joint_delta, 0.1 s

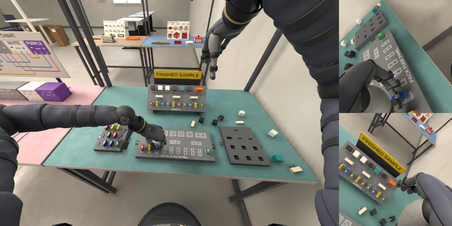R joints 105 33 -59 106 -104 112 -115, 494 -123 399, 0 0 -100, 100 0 0, 96, tips 15 -12 123, 21 106 124, 4 106 125, -13 107 122, -28 104 102. L joints 90 45 -106 119 96 -42 -24, 398 61 60, 2 2 -100, 3 100 2, 5, tips 14 -37 124, 23 -56 125, 7 -56 126, -10 -43 56, -22 -41 51. Torso joints 687. Base. Head 0 45. Camera 131 0 551, 71 0 -71, 0 -100 0

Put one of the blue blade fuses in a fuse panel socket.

R500500500499500500500500t500500500 L496499499497498502499495t501489496i499505498m499507497r500500500l500500500 B500500500
